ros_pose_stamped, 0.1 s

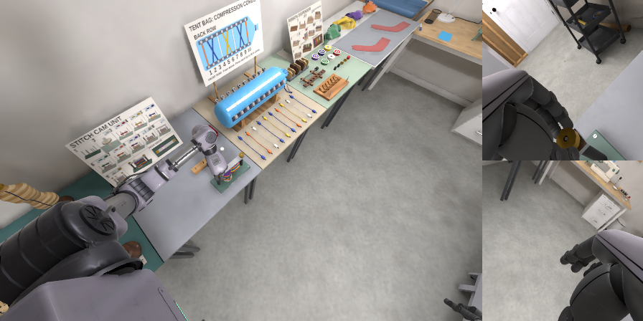R 455 -425 329, 0 0 -100, 100 0 0, 96, tips 15 -12 123, 26 105 124, 5 106 125, -16 106 122, -40 102 103. L 362 367 130, 0 0 -100, 26 96 0, 18, tips 15 -29 124, 22 -63 125, 5 -61 125, -12 -43 56, -28 -40 51. Base. Head 45 62. Camera 205 45 916, 33 33 -88, 71 -71 0
right_pose: {position: {x: 0.4550, y: -0.4250, z: 0.3287}, orientation: {x: 0.707, y: 0.707, z: 0.000, w: 0.000}}
right_gripper: {position: 0.0960}
right_thumb: {thumb_x: 0.0150, thumb_y: -0.0120, thumb_z: 0.1231}
right_index: {index_x: 0.0259, index_y: 0.1054, index_z: 0.1244}
right_middle: {middle_x: 0.0050, middle_y: 0.1062, middle_z: 0.1253}
right_ring: {ring_x: -0.0161, ring_y: 0.1062, ring_z: 0.1217}
right_little: {little_x: -0.0397, little_y: 0.1020, little_z: 0.1032}
left_pose: {position: {x: 0.3616, y: 0.3666, z: 0.1299}, orientation: {x: 0.133, y: 0.991, z: -0.001, w: 0.001}}
left_gripper: {position: 0.0182}
left_thumb: {thumb_x: 0.0148, thumb_y: -0.0289, thumb_z: 0.1237}
left_index: {index_x: 0.0219, index_y: -0.0630, index_z: 0.1254}
left_middle: {middle_x: 0.0050, middle_y: -0.0613, middle_z: 0.1249}
left_ring: {ring_x: -0.0118, ring_y: -0.0433, ring_z: 0.0556}
left_little: {little_x: -0.0277, little_y: -0.0399, little_z: 0.0511}
base: {forward: 0.0000, left: 0.0000, turn_left: 0.000}
head: {pan: 0.786, tilt: 1.083}

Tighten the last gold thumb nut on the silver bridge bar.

right_pose: {position: {x: 0.4551, y: -0.4248, z: 0.3288}, orientation: {x: 0.707, y: 0.707, z: 0.000, w: 0.000}}
left_pose: {position: {x: 0.3617, y: 0.3666, z: 0.1301}, orientation: {x: 0.132, y: 0.991, z: 0.001, w: -0.001}}
left_gripper: {position: 0.0045}
left_thumb: {thumb_x: 0.0153, thumb_y: -0.0315, thumb_z: 0.1233}
left_index: {index_x: 0.0219, index_y: -0.0611, index_z: 0.1247}
left_middle: {middle_x: 0.0050, middle_y: -0.0605, middle_z: 0.1241}
left_ring: {ring_x: -0.0116, ring_y: -0.0434, ring_z: 0.0556}
left_little: {little_x: -0.0273, little_y: -0.0395, little_z: 0.0513}
base: {forward: 0.0002, left: 0.0000, turn_left: 0.000}
head: {pan: 0.788, tilt: 1.080}
